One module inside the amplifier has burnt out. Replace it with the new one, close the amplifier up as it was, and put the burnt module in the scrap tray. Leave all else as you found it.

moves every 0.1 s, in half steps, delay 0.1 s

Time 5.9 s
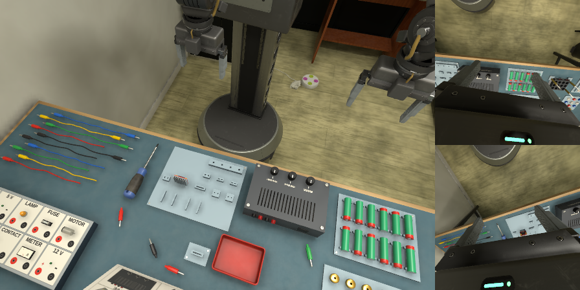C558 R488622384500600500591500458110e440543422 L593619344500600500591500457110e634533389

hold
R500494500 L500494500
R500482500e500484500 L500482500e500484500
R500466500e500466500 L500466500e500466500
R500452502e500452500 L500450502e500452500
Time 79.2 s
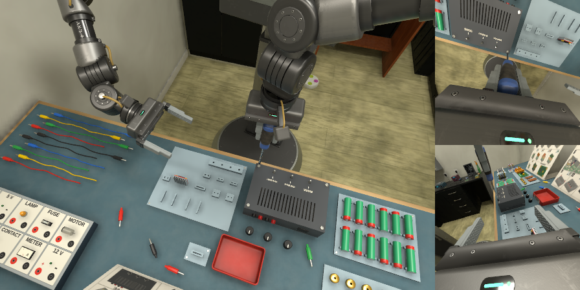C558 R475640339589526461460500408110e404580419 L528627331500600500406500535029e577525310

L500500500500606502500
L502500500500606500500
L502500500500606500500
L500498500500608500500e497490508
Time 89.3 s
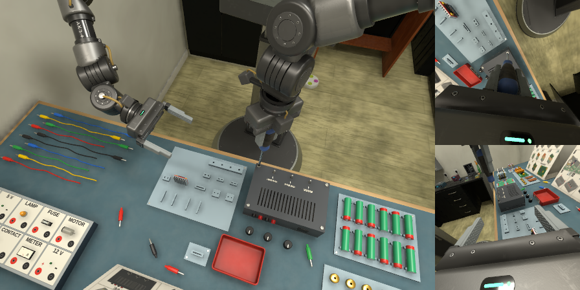C558 R475640340589526461460500408110e404580419 L528629330500600500586500551029e575522313

L500502500500396500500e502506496
L500502502500392500500e502508496
L500502502500392500500e503510494
L500502502500390500500e505510493
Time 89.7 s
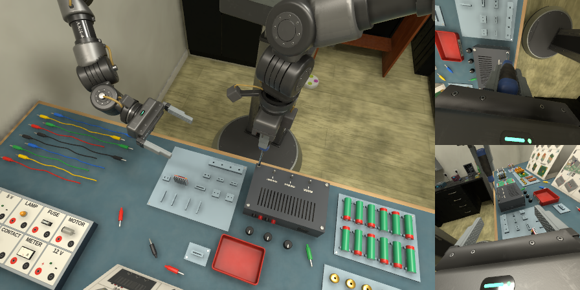C558 R475640340589526461460500408110e404580419 L528628330500600500536500593029e575524312

L500502500502390502500e505510493
L500502500502390502500
L500502502502390502500
L500502502500392500500
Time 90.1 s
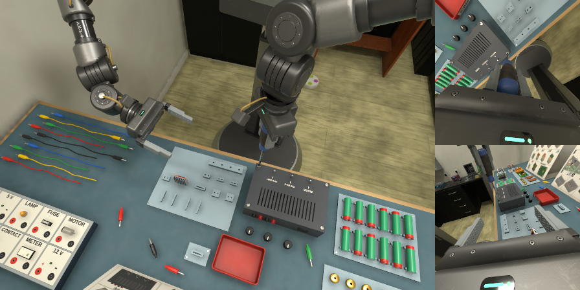C558 R475639340589526461460500408110e404580419 L528628330500600500462500593029e576525311

L498504502500392500500e503512494
L498504500502392500500e504510497
L500504500502392502500e505510495
L500504500500392502500e507512493
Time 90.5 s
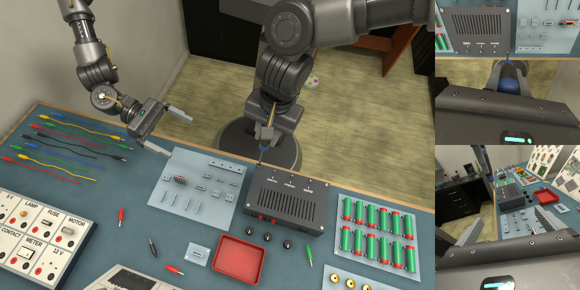C558 R475640340589526461460500408110e404580419 L528628330501600499414501552029e576527310

L500504502500392502500e505514493
L498504500500392502500e505514495
L498504500500392502500e503512492
L498504500502390502500e505512493
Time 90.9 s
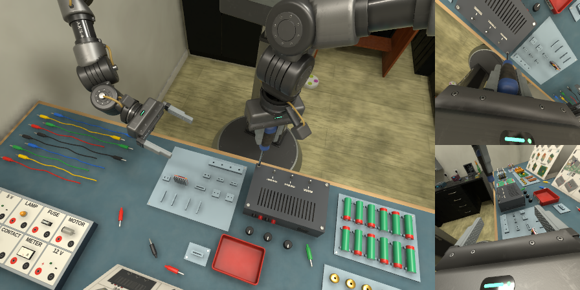C558 R475640340589526461460500408110e404580420 L528628330501600499404500472029e577529309

L498506500500390502500e503512492
L498506498500392502500e503514494
L498506498500392502500e505514495
L498506498500392502500e505514495
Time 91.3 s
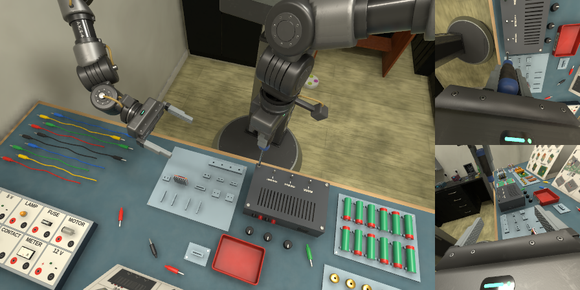C558 R475640340589526461460500408110e404580419 L528628331501600500449500414029e577530308

L498506500500390502500e503514494
L500506500500394502500e503514494
L500506500500412502500e505512495
L500504500500434502500
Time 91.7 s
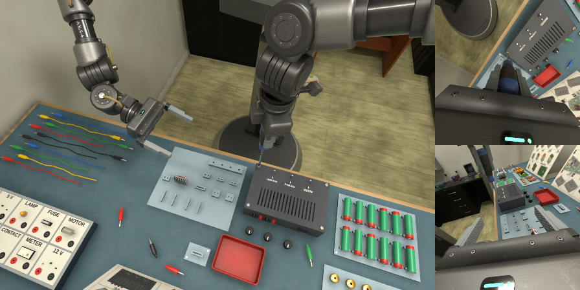C558 R475640340589526461460500408110e404580419 L528628331501600500520500402029e577532307

L500500498500464500500
L500496498500486500500
L500492498
L500490500498502500500
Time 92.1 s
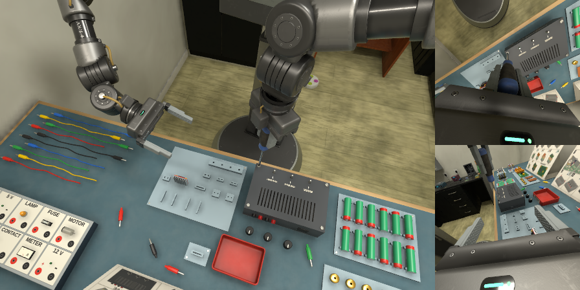C558 R475640339589526461460500408110e404580420 L528628330500600500548500412029e578533307

L500492500498520500500
L500496502500544500500
L500498502500572500500
L500498500500594500500e500490504
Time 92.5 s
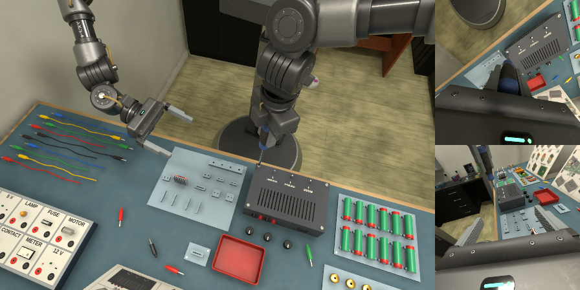C558 R475640340589526461460500408110e404580420 L528627330500600500536500407029e578532307

L500500500500604500500e497486506
L500500502500606500500e497488506
L500500502500606500500e498492504
L500500502500608500500e498492504
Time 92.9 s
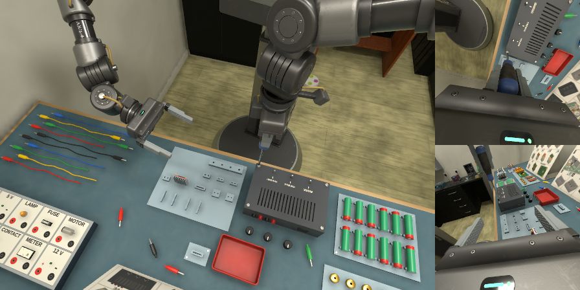C558 R475640339589526461460500408110e404580419 L528627330500600500470500405029e578530308

L500500500500608500500e498492504
L502500498500608500500e500492504
L500498498500608500500e500490504
L500496500500610500500e497490506
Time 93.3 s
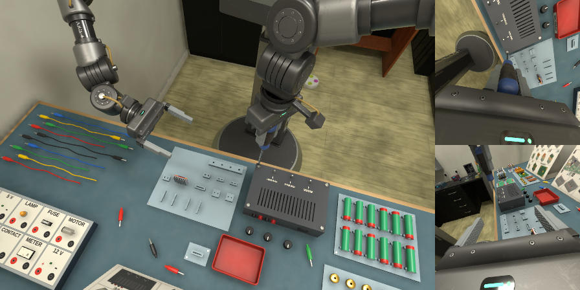C558 R475640339589526461460500408110e404580419 L528627330500600500414500449029e578529309

L500496500500608500500e497490506
L502498502500608500500e497490506
L500500500500608500500e498490504
L500500500500608500500e498492504
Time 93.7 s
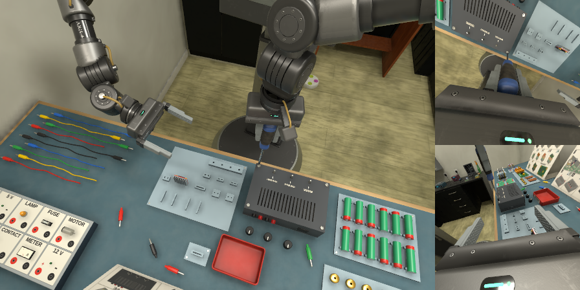C558 R475640340589526461460500408110e404580419 L528627330500600500402500522029e577526310

L500498500500608500500e500492504
L500498502500608500500e499490506
L500500500500608500500e497490506
L502500500500610500500e498490504
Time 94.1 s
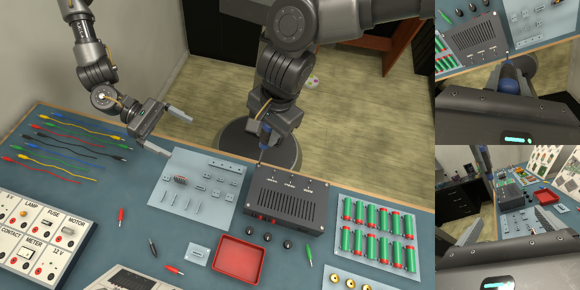C558 R475640339589526461460500408110e404580419 L528627330500600500442500581029e577525311

L502500500500610500500e500492504
L500500500500608500500e500492504
L500500500500608500500e497492506
L500498500500608500500e497488506
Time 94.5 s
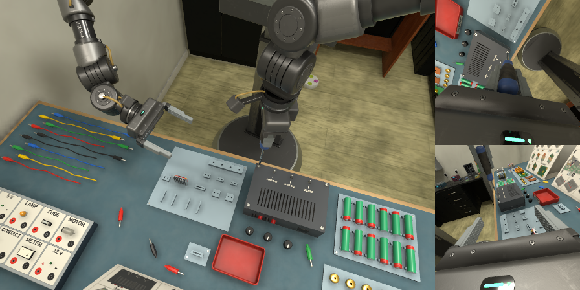C558 R475640340589526461460500408110e404580420 L528627330500600500513500599029e576523312

L500498500500608500500e497490506
L500498500502604500500e497490506
L500498500502588500500
L500500500500566500500
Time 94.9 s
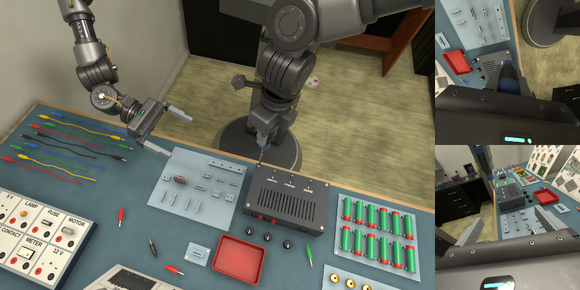C558 R475640340589526461460500408110e404580420 L528627330500600500576500565029e575521313

L500500500500536500500
L500498500500514500500
hold
hold
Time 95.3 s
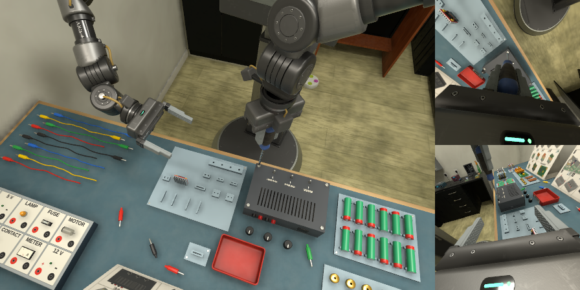C558 R475640339589526461460500408110e404580419 L528627330500600500592500539029e575521313

L502500500
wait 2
L500504500
L500506500
L502508500
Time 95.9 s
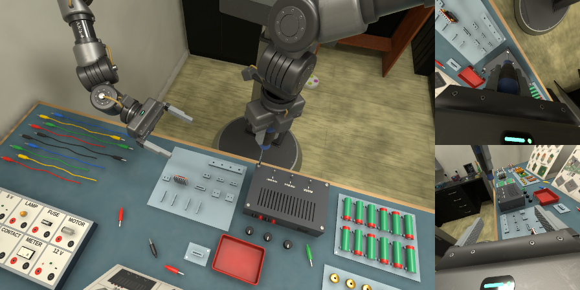C558 R475640339589526461460500408110e404580419 L528627330500600500592500539029e575521313

L502508500
hold
L500504500500498500500
L500502500500480500500
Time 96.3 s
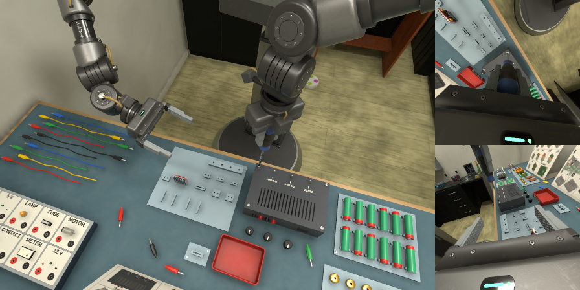C558 R475640340589526461460500408110e404580419 L528628330500600500592500539029e575522313

L500502500500458500500
L500502500500428500500
L500502500500406500500e500508498
L500502500500394500500e498506498
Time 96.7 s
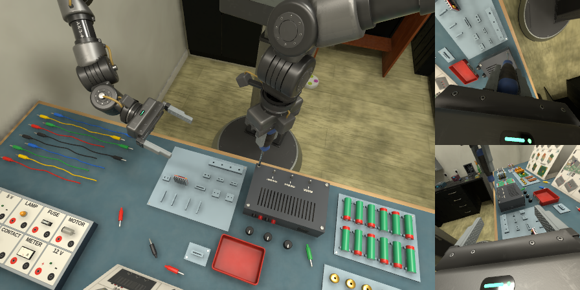C558 R475640340589526461460500408110e404580419 L528628330500600500579500562029e575523312

L500502502500390500500e500508496
L500502502500390500500e501512494
L500502500500390500500e503512494
L500502500500392500500e503512494
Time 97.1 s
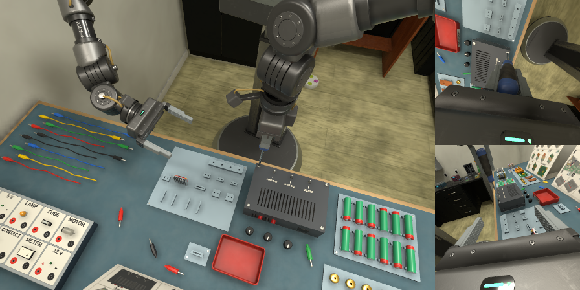C558 R475640340589526461460500408110e404580419 L528628330500600500518500598029e575524311

L500502500500392500500e503512494
L500502502500390500500e503510494
L500502500500390500500e505510495
L500502500500390500500e505510495
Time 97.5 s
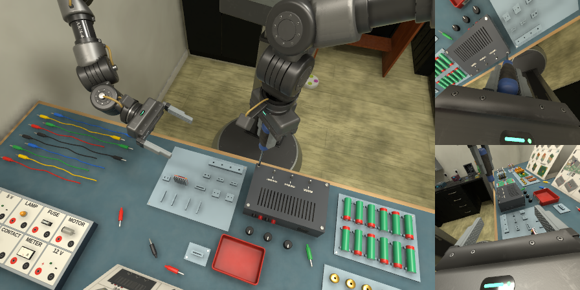C558 R475640340589526461460500408110e404580420 L528628330500600500447501585029e576526311

L500502500500392502500e505512493
L500502502500392502500e503510492
L500504502500392502500e503512494
L498504502502392500500e503512494
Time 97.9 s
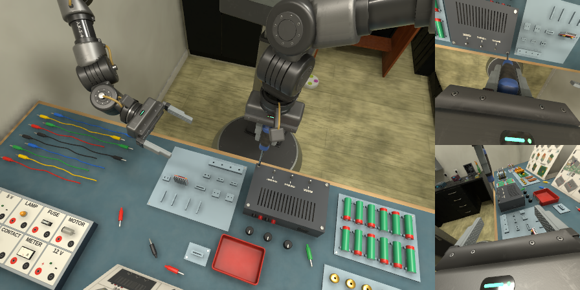C558 R475639340589526461460500408110e404580419 L528628330500600500403500526029e577528309

L498504500502390500500e503512494
L500504500502390500500e505512493
L500504500500390502500e505514493
L500504500500392502500e505512495
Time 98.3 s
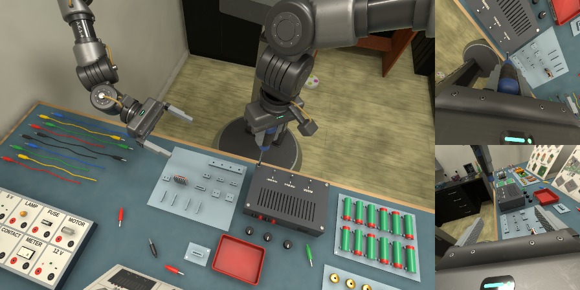C558 R475640340589526461460500408110e404580419 L528628330501600500411501454029e577529309

L498504500500390502500e503512494
L498504500500392502500e503512494
L498504500500390500500e503512494
L500504498500390502500e505512495
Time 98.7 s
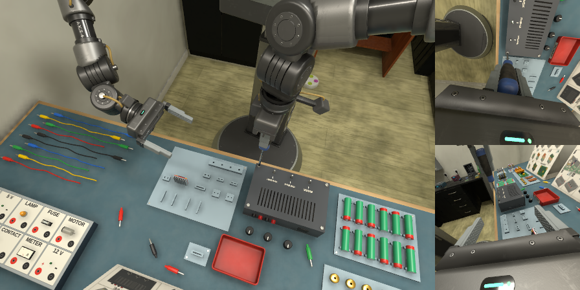C558 R475639340589526461460500408110e404580419 L528628331500600500465500406029e577531308

L500504498500392502500e507512495
L502504500500410502500e505510495
L500504500500436500500
L500500500500464500500
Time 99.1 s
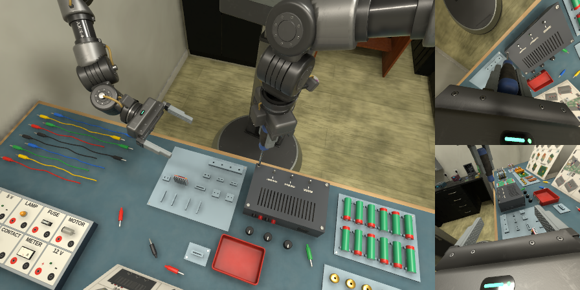C558 R475640340589526461460500408110e404580420 L528628331500600500534500406029e578533307

L500494500
L500492500
L498490500500504500500
L500494500500520500500
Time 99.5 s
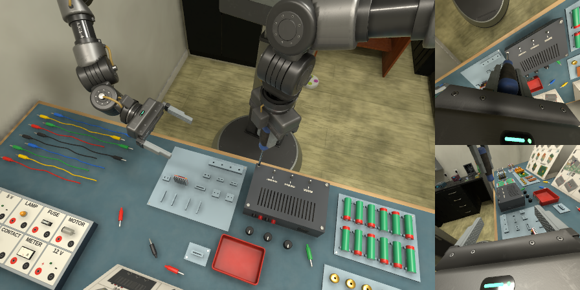C558 R475640339589526461460500408110e404580419 L528628330500600500548500412029e578533307

L500496500500542500500
L500498500500572500500
L500498500500594500500e499488506
L500500500500606500500e497486506
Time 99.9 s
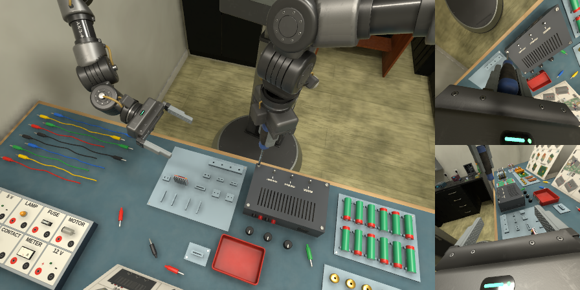C558 R475640340589526461460500408110e404580419 L528627330500600500531500405029e578532307

L500500502500606500500e497488506
L500498500500606500500e498492504
L500498500500610500500e498492504
L500498500500610500500e498490504
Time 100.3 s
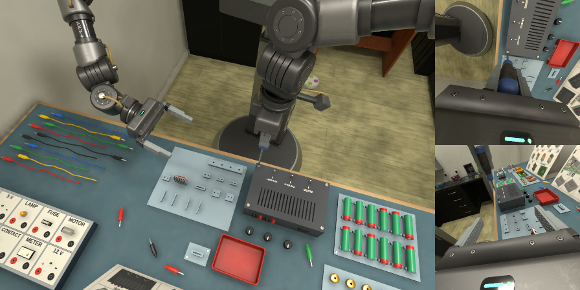C558 R475640340589526461460500408110e404580420 L528627331500600500454500411029e578530308

L500500500500608500500e498490504
L500500500500608500500e500492504
L500498500500610500500e500492504
L500498500500610500500e500490504
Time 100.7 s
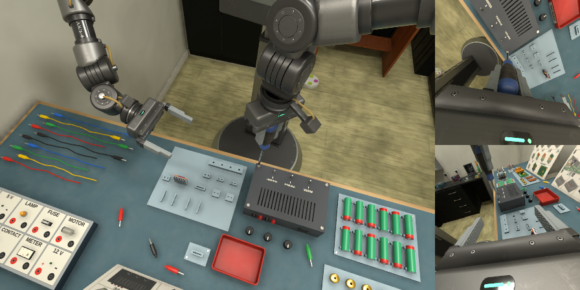C558 R475640339589526461460500408110e404580419 L528627330500600500406500466029e577528309

L500498500500610502500e499490506
L500500500500608500500e498490504
L502500500500608500500e498492504
L502500500500608500500e498490504
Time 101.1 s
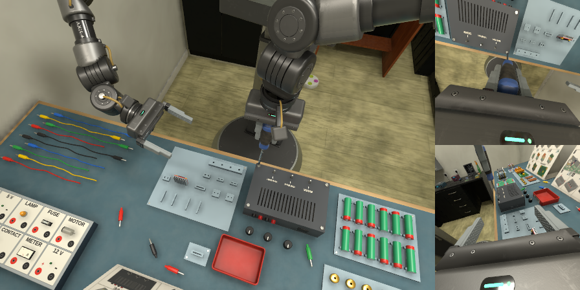C558 R475640339589526461460500408110e404580419 L528627330500600500408500539029e577526310

L502500500500608500500e499492506
L500498500500608500500e499490506
L500498502500608500500e499490506
L502498502500608500500e498490504
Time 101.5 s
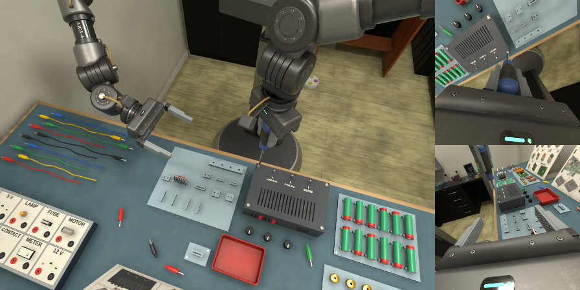C558 R475640339589526461460500408110e404580420 L528627330500600500458500591029e577525311

L502500502500610500500e498492504
L500500500500610500500e500490504
L500500500500608500500e497492506
L500498500500606500500e497490506
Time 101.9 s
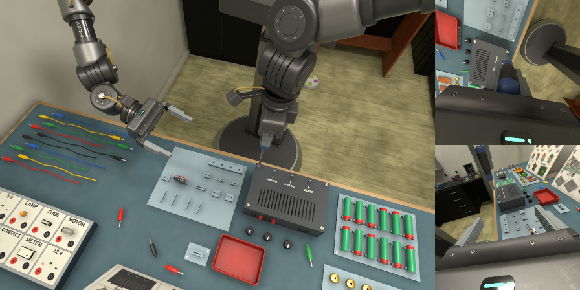C558 R475640339589526461460500408110e404580419 L528627331500600500522500597029e576523312

L500498500502604500500e497490506
L500500500502588500500
L500500500500566500500
L500500500500536500500
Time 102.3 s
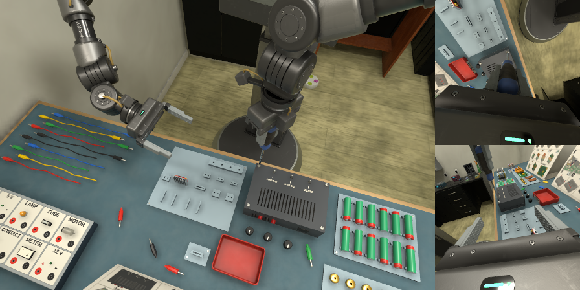C558 R475640340589526461460500408110e404580419 L528627330500600500585500553029e576521313

L500498500500514500500
hold
hold
hold
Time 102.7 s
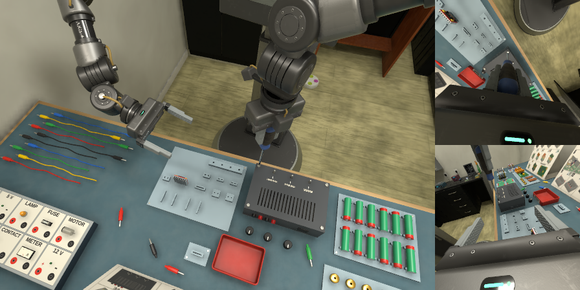C558 R475640339589526461460500408110e404580419 L528627330500600500592500539029e576521313

L500504500
L500508500
L500508500
L500506500
L500506500
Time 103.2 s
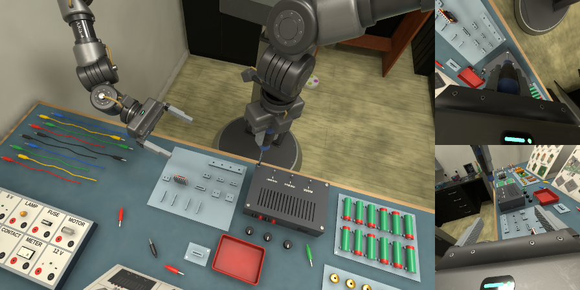C558 R475640339589526461460500408110e404580419 L528628330500600500592500539029e575522313

L500504500500498500500
L500502500500480500500
L500502500500456500500
L500502500500428500500
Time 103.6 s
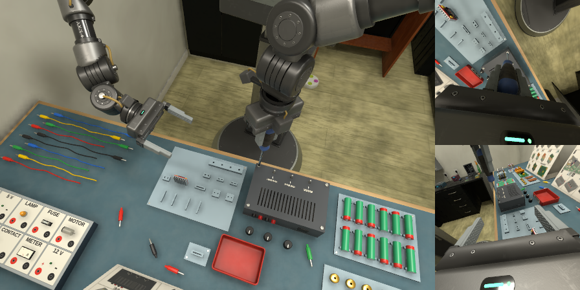C558 R475640340589526461460500408110e404580419 L528628330500600500589500547029e575522313

L502504500500406500500e502508496
L502502500500394500500e502508496
L500502502500392500500e503508494
L500502502500390500500e503512494
